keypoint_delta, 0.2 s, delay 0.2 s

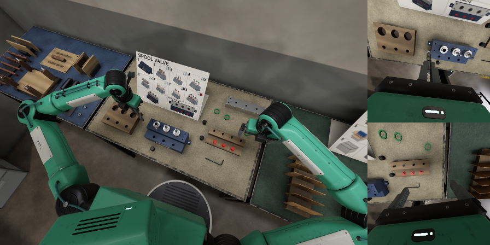R 251 709 228, 0 100 0, 95 0 -31, 110. L -273 692 368, 0 100 0, 92 0 -40, 7. Base. Camera 942, -6 92 39, 100 7 0

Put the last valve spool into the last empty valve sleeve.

R501500499500500501500500501 L565492485494500502506500496 B500500500
